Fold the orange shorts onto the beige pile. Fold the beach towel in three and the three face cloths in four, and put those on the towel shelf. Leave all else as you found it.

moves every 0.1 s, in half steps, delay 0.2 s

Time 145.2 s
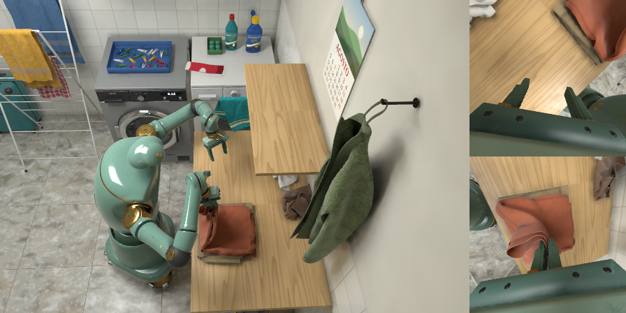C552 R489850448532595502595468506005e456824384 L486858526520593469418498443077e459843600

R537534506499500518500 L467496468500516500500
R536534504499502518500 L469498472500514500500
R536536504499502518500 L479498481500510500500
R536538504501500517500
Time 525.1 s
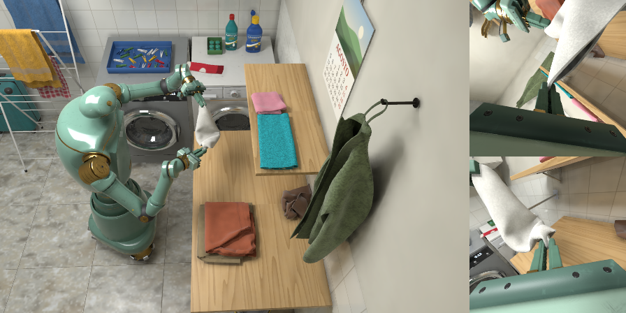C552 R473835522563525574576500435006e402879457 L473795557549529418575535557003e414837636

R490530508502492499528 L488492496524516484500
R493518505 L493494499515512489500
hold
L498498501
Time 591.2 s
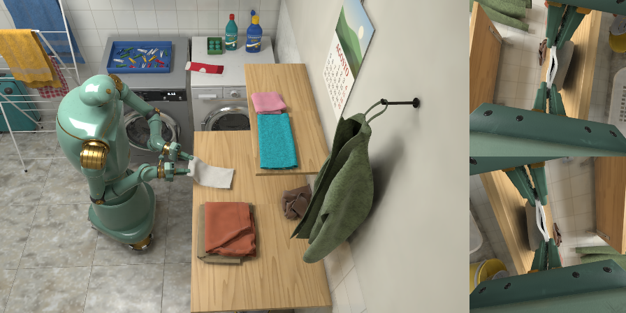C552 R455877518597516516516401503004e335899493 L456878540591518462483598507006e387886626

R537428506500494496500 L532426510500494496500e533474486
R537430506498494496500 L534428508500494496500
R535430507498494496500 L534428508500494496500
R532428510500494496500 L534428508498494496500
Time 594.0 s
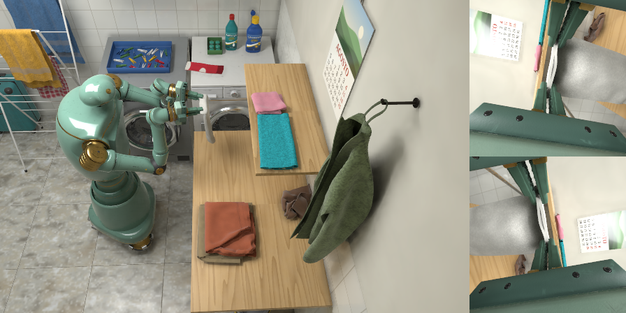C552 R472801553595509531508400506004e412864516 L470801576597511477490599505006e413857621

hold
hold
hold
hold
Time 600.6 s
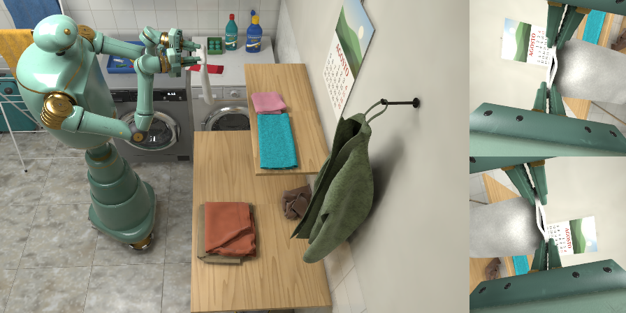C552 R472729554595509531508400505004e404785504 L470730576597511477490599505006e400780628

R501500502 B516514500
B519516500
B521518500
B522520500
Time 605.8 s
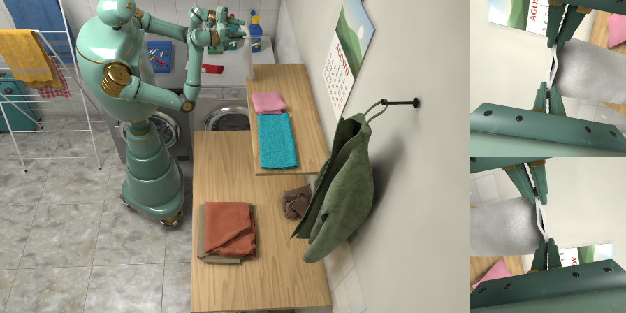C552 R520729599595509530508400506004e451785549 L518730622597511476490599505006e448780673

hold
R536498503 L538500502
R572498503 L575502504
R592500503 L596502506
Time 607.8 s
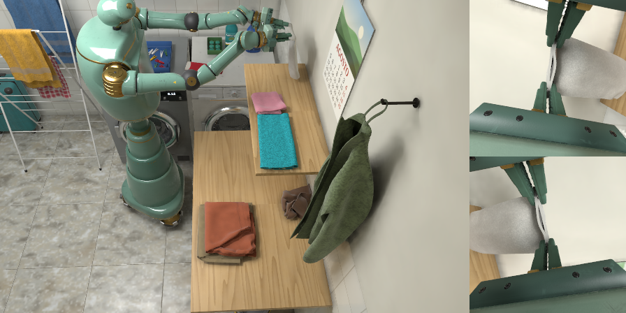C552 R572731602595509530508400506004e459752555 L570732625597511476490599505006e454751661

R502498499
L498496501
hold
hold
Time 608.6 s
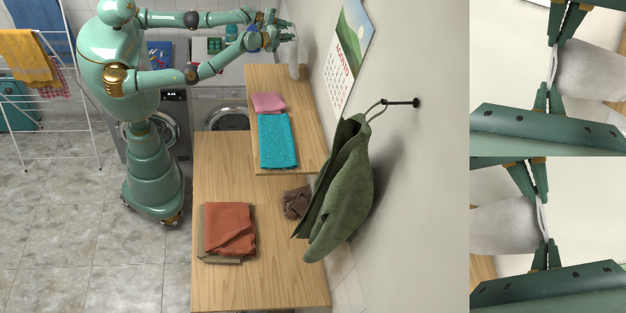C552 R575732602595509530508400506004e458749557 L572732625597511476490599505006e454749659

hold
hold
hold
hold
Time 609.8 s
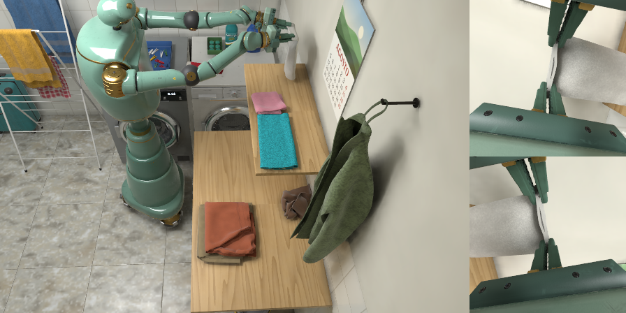C552 R575732602595509531508400506004e459750556 L572732625597511476490599505006e454749659

hold
hold
hold
hold
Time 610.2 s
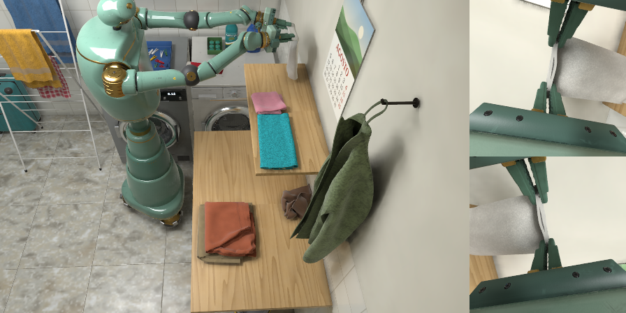C552 R575732602595509531508400506004e459750556 L572732625597511476490599505006e454749659

hold
hold
hold
hold
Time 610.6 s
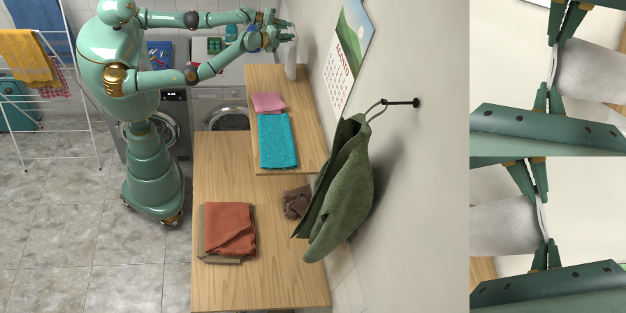C552 R575732602595509531508400506004e459750556 L572732625597511476490599505006e454749659

hold
hold
hold
hold
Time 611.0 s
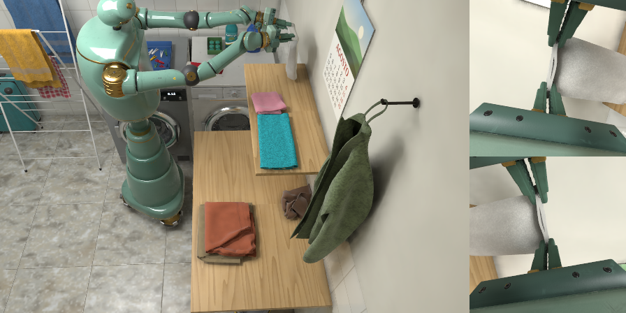C552 R575732602595509531508400506004e459750556 L572732625597511476490599505006e454749659

hold
hold
hold
hold
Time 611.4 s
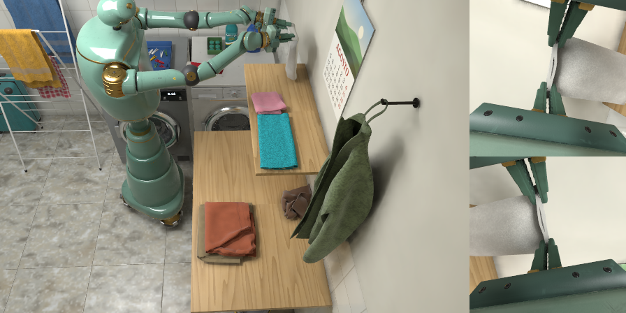C552 R575732602595509531508400506004e459750556 L572732625597511476490599505006e454749659

hold
R489510500 L489508500
R478522500500500500500 L478518500501498502500
R476526499501500502500 L472524501
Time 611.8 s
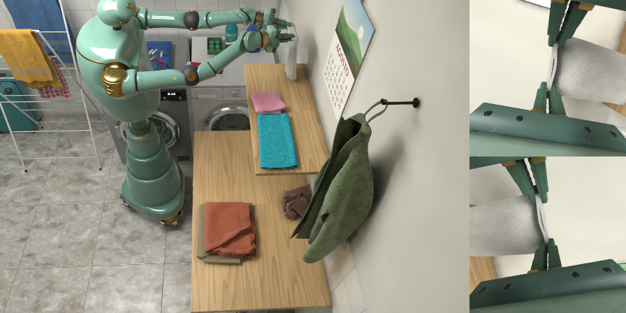C552 R575732602595509531508400506004e459752555 L572732625597511476490599505006e454750660

R474524500499500503500 L471524499499500503500
R467526498499500503500 L467528498
R458528498500500504500 L458530498500500504500
R454530497500500504500 L454532497500500504500
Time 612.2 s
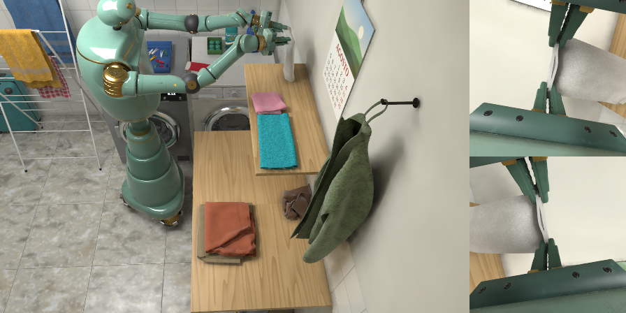C552 R570737602595511530509401506004e459760552 L567737624596512477488599505006e454758664

R453534496500500504500 L454532497500500504500
R455536497500500504500 L458536498500500506500
R460536497500500506500 L460538497500500506500
R462538498499500507500 L463540500500500506500
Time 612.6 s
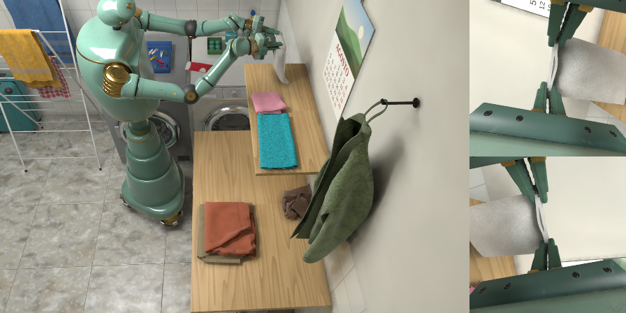C552 R561744601594514530512401506004e456772548 L558744624596515477485599504006e452769670

R463540500499500507500 L464542502500500506500
R461540501499500507500 L463538500499500507500
R461540501500500506500 L463538500499500507500
R468540500499500509500 L471538499499500509500
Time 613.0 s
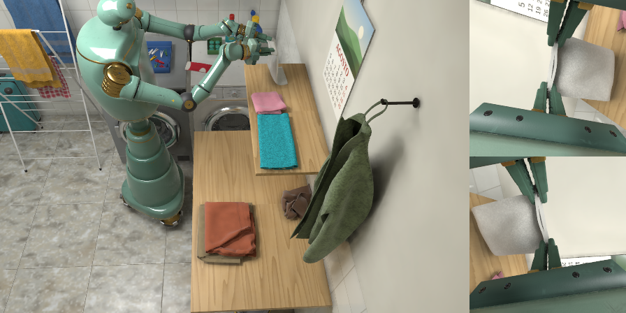C552 R553752601594518531517402506004e453781545 L550752623595520477481598504006e449777673

R474540500499500513500 L478540498501500513500
R480538499499500513500 L480538498499500513500
R480538499499500513500 L480538498499500513500
R480540498499500513500 L478538498499500513500
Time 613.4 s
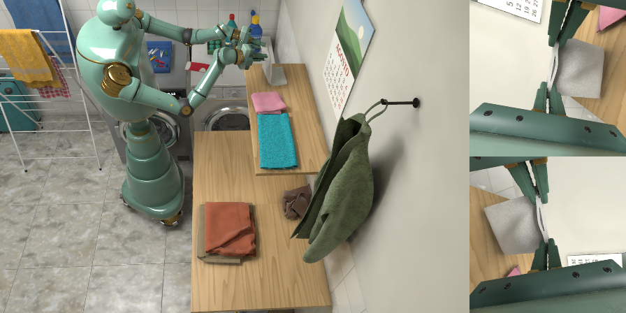C552 R546760600592524530523403506004e450788544 L544760623594526476475597504006e446783674

R480536498499500513500 L478536498501500513500
R487522499 L486520497
hold
hold
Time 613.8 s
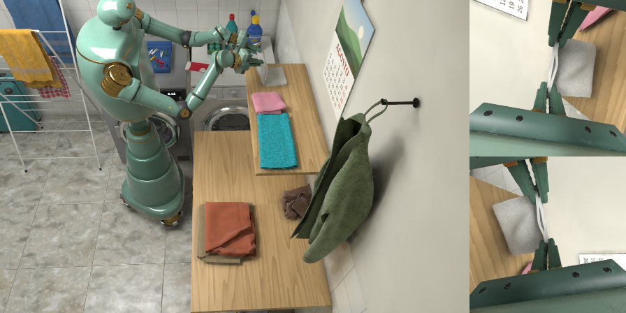C552 R542769600590532530531405507004e448792544 L539769623591534476466594503006e444787675

R500498500501500502500
hold
hold
R513504499499498513500 L510504503499498513500
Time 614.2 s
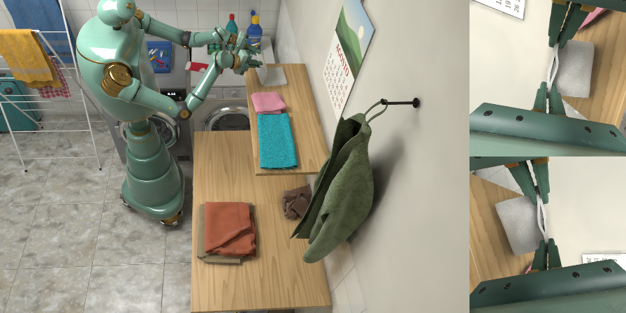C552 R541770600589533530533406507004e447792544 L539770623591535476465594504006e444788674

R526510500497496525500e520464522 L520510502497496525500
R530512500497496529500 L525512503499496529500
R529514501499496529500 L524512505499496529500
R523516503497498525500 L519514505499496524500
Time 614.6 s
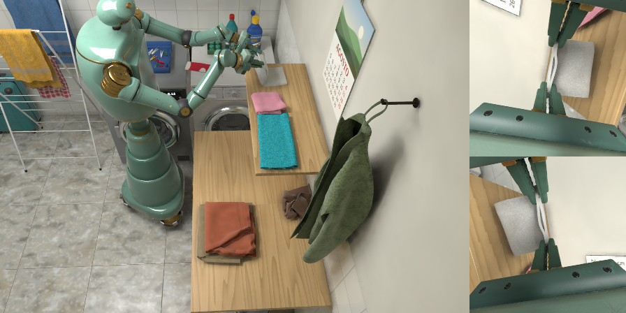C552 R544771600586541531541409508004e449788546 L541770623588542477457590502006e446784672

R519520503498498520500 L517518504499496520500
R519524503499498518500 L519522505499498518500
R520526502499500518500 L519524505498498516500
R520524502499500518500 L519524505498498516500
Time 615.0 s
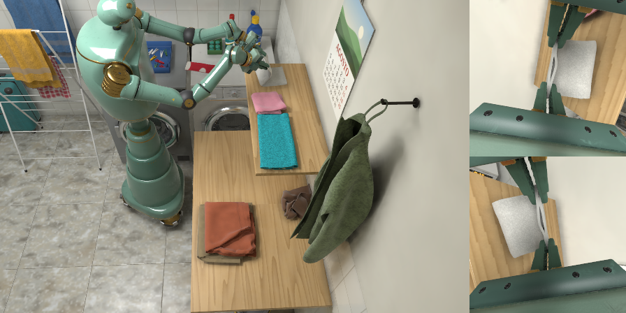C552 R549775601576556533556418511004e453779550 L545774624579557479441581500006e449777667

R520524501499498518500 L519524503499498518500
R515524500498498516500 L515524500500498515500
R511522500498500512500 L511524500498500512500
R507522501498502512500 L510522503499500509500
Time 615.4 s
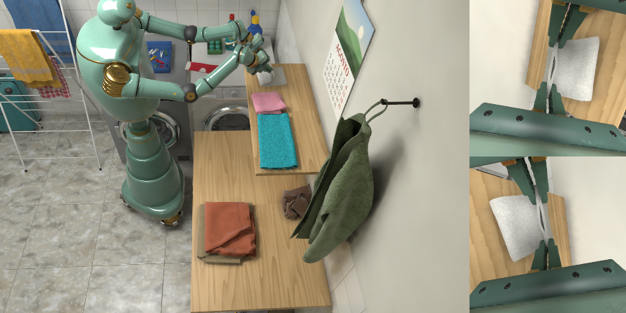C552 R554781602567566533567427512004e456769555 L550780624571568479430572498006e452770662

R508522503498500512500 L510524504500500511500
R510524503498500512500 L510524503498500512500
R508524499497500510500 L509522501497500510500
R506514498499500507500 L504512500500500506500
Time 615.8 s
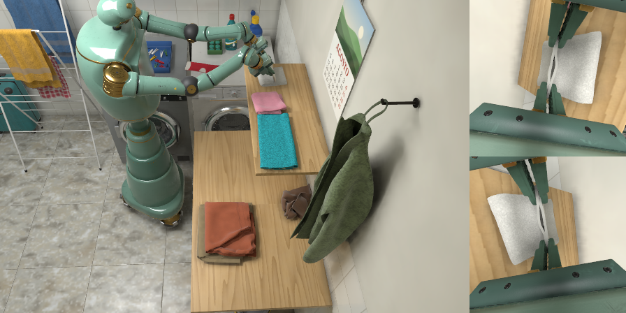C552 R556786602562571532572432513004e457765557 L552785625566572478426567498006e453766660

hold
R497498499 L498498501
hold
hold
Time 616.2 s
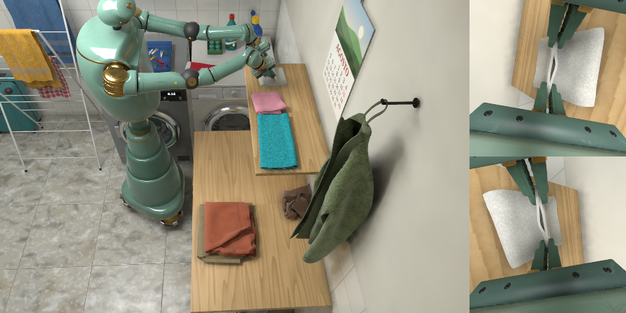C552 R557789602558575532575435513004e457758560 L553788625562575478422563497006e453762657

R504500498499498498500 L503498501500496496500
R509500501500496496500 L506498500500494494500
R512498502501494493500 L507500501500492494500
R511496500501492493536 L506498500501494493534
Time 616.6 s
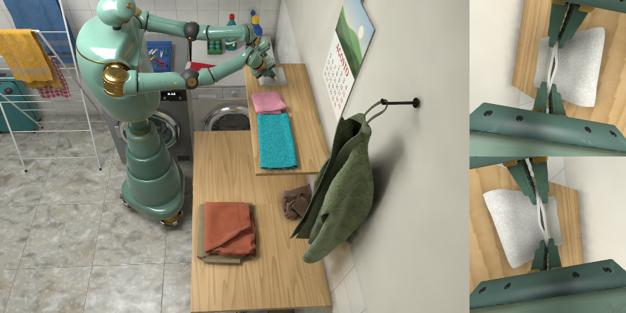C552 R558789602559574532575435514004e457758560 L554788625563575479423564497006e453763657

R506492500 L503494501500496496500
R500486500 L498486501
R496474500500502494500 L494472500500500496500
R494462500500502489500 L491458499503502490500
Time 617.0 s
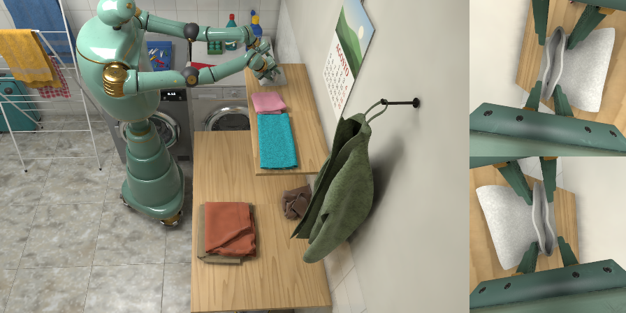C552 R560789602560571536571432516040e457755561 L555788625567572482426567494039e453764657

R493456499502502488500 L491454499502502488500
R493454499503502490500 L494456500502502488500
R495472498501502493500 L496474502
L498490501
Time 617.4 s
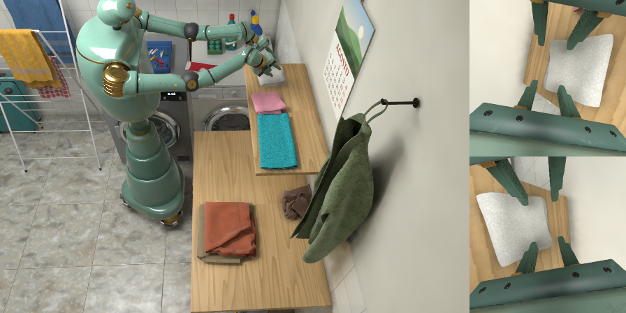C552 R559782602565568535567428515040e458761557 L554780625571568482430571495040e453765659

hold
hold
R464502497500500500485 L465504495500500500485
R429506495500500500470 L431508490500500500470
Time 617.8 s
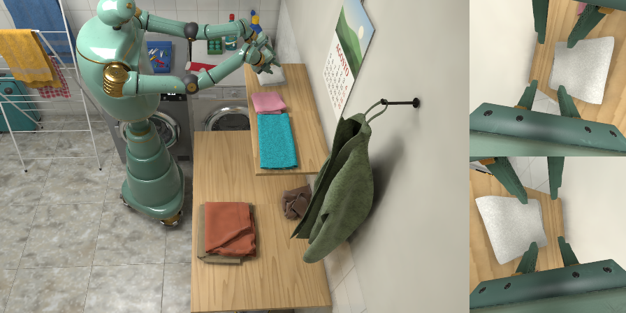C552 R559778602567565535565425514040e457763556 L554777625572566482432573495040e453765660

R411512489 L412512491
R412512491500500500497 L414512492500500500497
R430522492 L435522494500500500500
R450534495501500502495 L452532494500500500495
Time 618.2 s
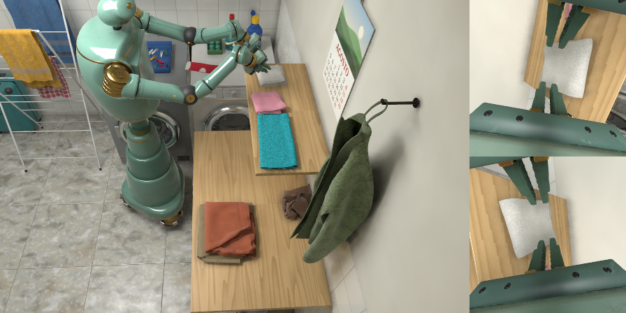C552 R547779601568565535565425514010e454777551 L543778623573566482432573495010e450776664

R459540495 L461538494
R464538496 L463536494
R477536497498498501500 L474536495
R493538499 L489538500
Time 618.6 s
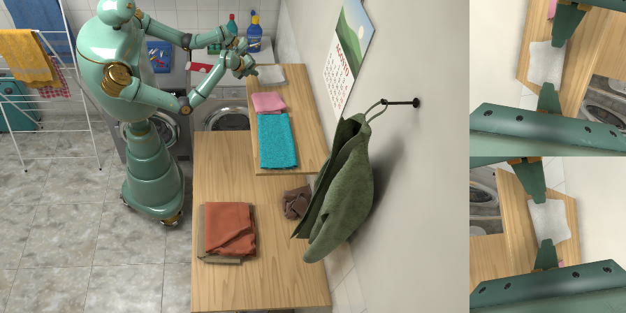C552 R535785599568565535565425514000e448790547 L531784622573566482433574495000e445787667

R500540500 L501540502
R504536500 L504538500
R508522499 L510522498
R514506498 L514506498
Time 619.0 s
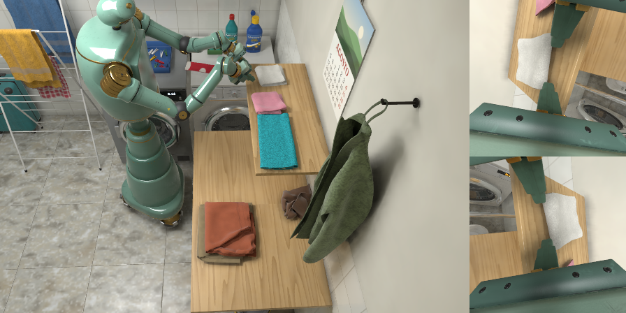C552 R533793599567565535565425515000e445795545 L528792622573566482433574495000e442792669

R520500501 L518500501
R522500502 L520500502
R520500501 L520500502
R520498501 L520498501
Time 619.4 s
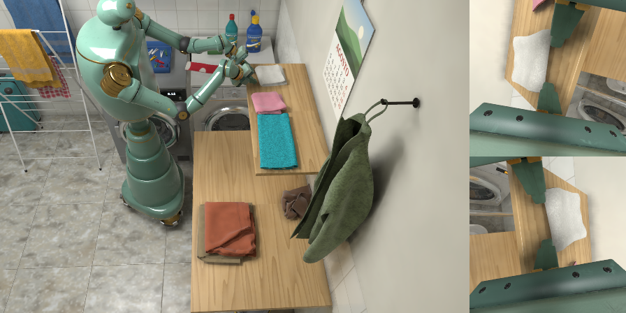C552 R536796599567565535565425515000e446794545 L531795621573566482432574496000e442792669

R520498501500502500500 L522498500
R520498502 L522498502500502500500
R522500502 L523500503
R522500502500502500500 L523498503500502500500
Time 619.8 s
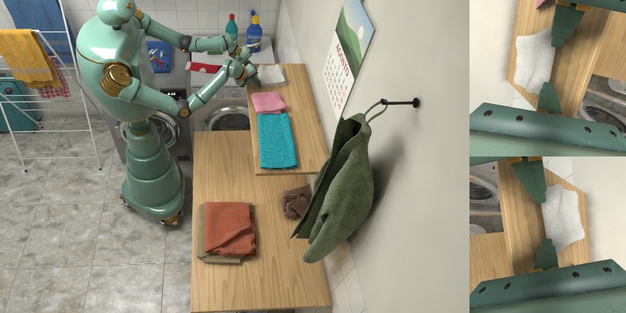C552 R540797599567566535565426514000e448791546 L536796622573566482432574495000e444789668

R522498500 L522498500
R519498499 L521498498
R513496499 L513498499
hold
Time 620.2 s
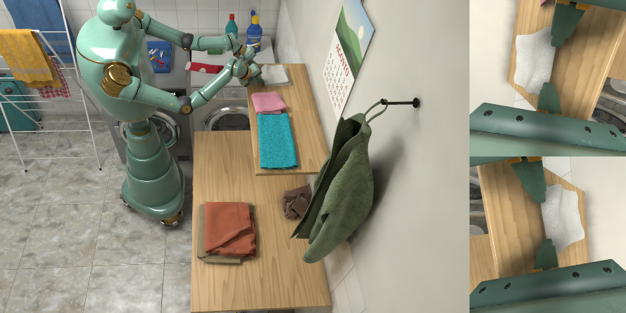C552 R546797599567566534566426514000e450787548 L542796622572566481432573497000e446784666

R498498501
hold
hold
R511498500 L511500500500502500500
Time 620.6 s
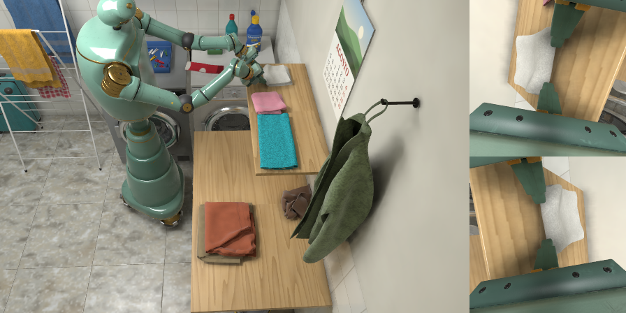C552 R547797599567566534566426514000e451786548 L543796622572566481432573497000e446784666

R522498500501502497500 L522500502
R527500502 L529498501
R527502502 L529498501499500498500
R527498502 L525498498
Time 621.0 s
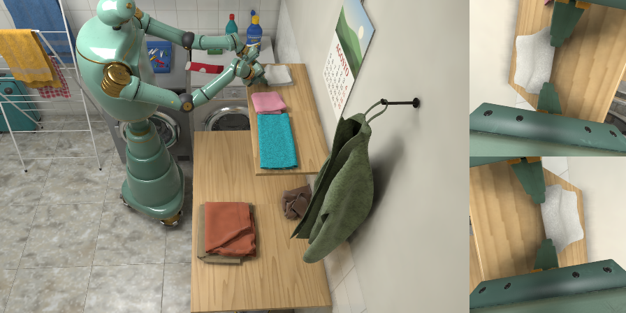C552 R549796599568565534565425513000e451784549 L545796622572566480432573497000e447782665

R526498500 L525498498
R526496500 L526498500499502498500
R526496500499502498500 L527496502
R524498501 L525498503
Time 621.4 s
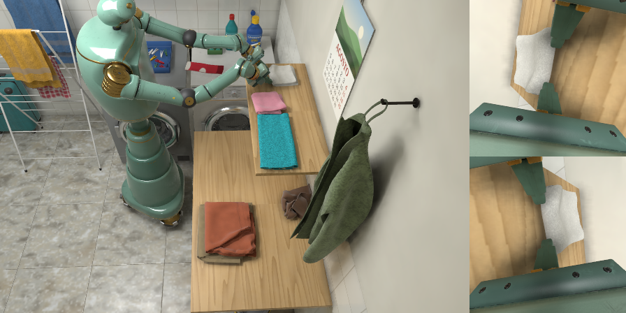C552 R555797600568565534565425513000e454778552 L551796622573566480432574497000e449777662

R524498501 L527496502
R525498503 L526498500
R524498501 L522498502501500497500
R513498499501502497500 L513498501
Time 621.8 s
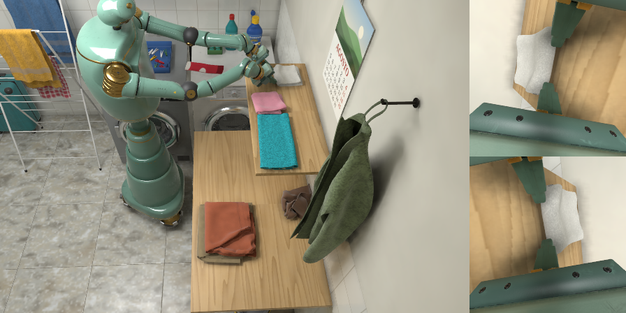C552 R561797600569565533565425513000e456770555 L557796623573565479433574497000e451771658

R504498498
R499500498500500500500
hold
R498500501
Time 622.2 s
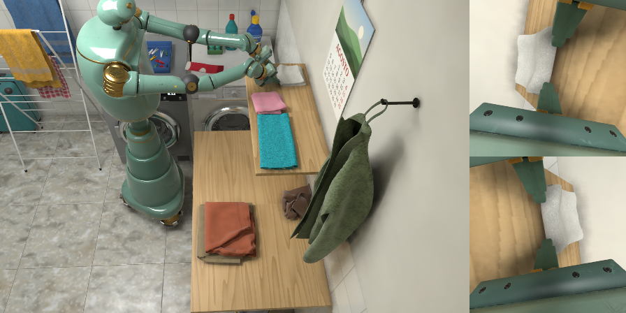C552 R565797600570564533564424512000e457764558 L561796623573565479433575498000e452766655

hold
hold
R487494499500502500500 L487496501500502500500
R473490498 L475492502
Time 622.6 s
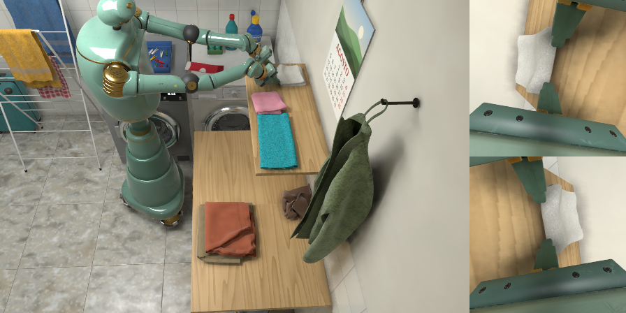C552 R565797600569564533564424512000e457763559 L561795623573565479434575498000e452766655

R468488496500502500500 L468490502500502500500
R464488496500502500514 L466486501500504500514
R450482495500502496508 L454478504500504496508
R436472492501504491504 L440468507501502491513
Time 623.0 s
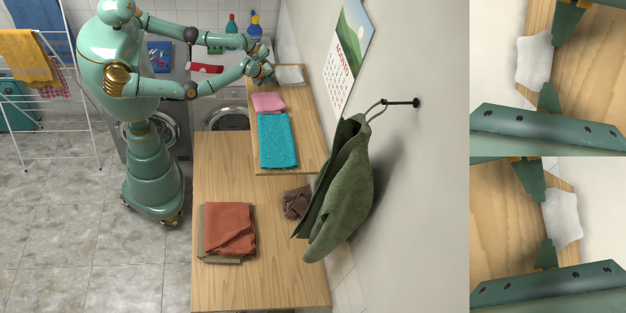C552 R560795600570564532564424511000e456772554 L557794623573565478434575499000e451772660

R427466491500504489500 L430464507501502491500
R423462493500502489506 L426462509500504489507
R426462494500502489500 L428466508500504489500
R429464495502502488507 L432470508501502491507
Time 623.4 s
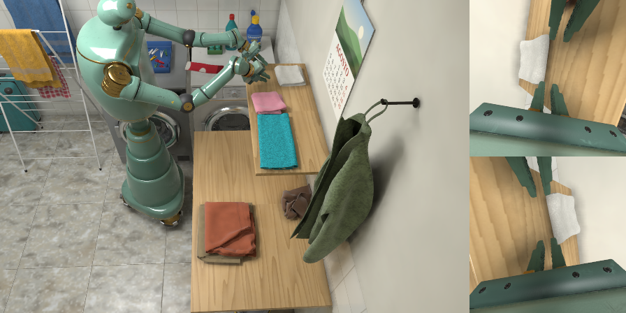C552 R548790598574560530560421509014e451786548 L545788624576561477437578500013e447782669

R430466488501502491500 L432472513501502491500
R429470480501502491507 L430474518501502491506
R428474478501500491500 L429476521501500491500
R430478477501500491506e469536489 L429476521501500491507
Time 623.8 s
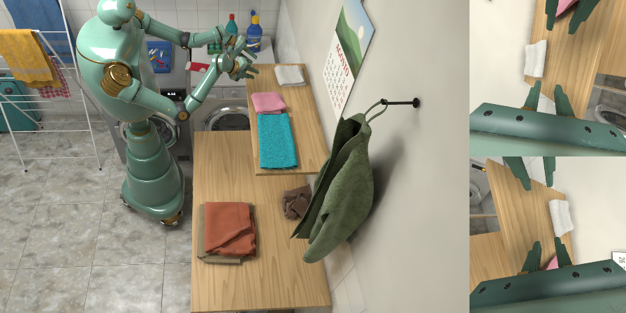C552 R533782596579554530554416508027e445796544 L531782626580555475444583502027e442791676

R430478477501500491500 L429476521501500491500
R435478479499500492500 L431478522501500491500
R461484488500500496500 L456486514
L484494504
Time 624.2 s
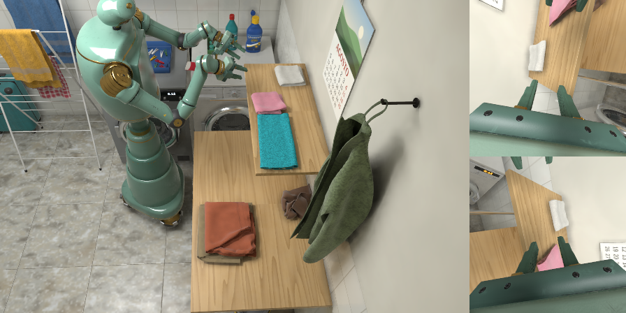C552 R518777591583548530548412507040e438803541 L515777630584549475450587502040e436797683

hold
R502500499
hold
hold
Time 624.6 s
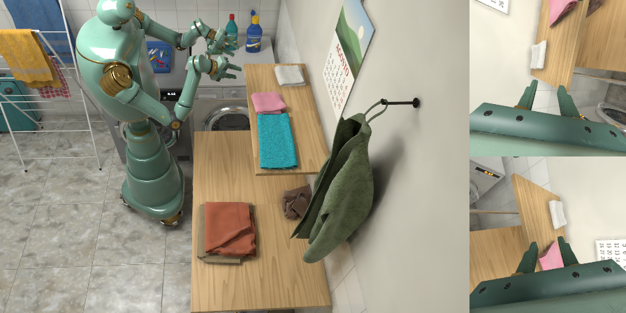C552 R513775589584546530546412507040e437805540 L510775632585547475452588502040e434798685

hold
R498498501
hold
hold
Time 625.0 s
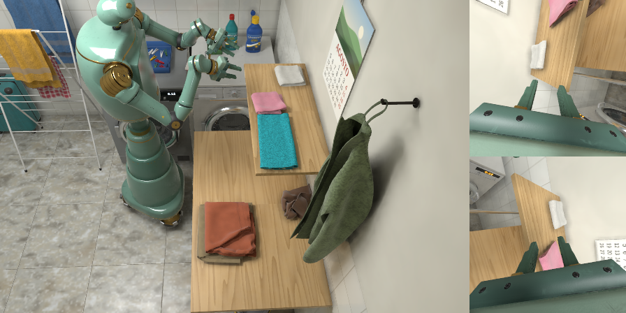C552 R513775589584546530546412507040e437805540 L510775632585547476452588502040e434798685

hold
hold
B500496500
B500490500
B500482500
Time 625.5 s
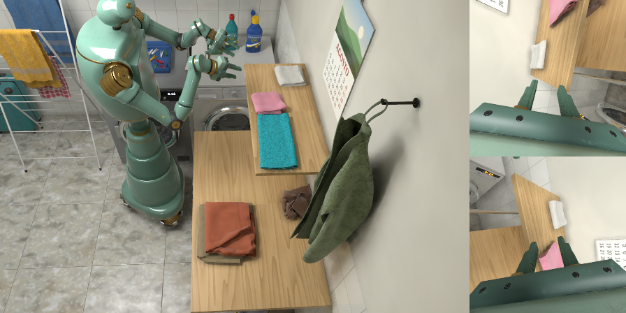C552 R513775589584546530546412507040e437805540 L510775632585547476452588502040e434798685

B499474500
B499467500
B499462501
B499457501
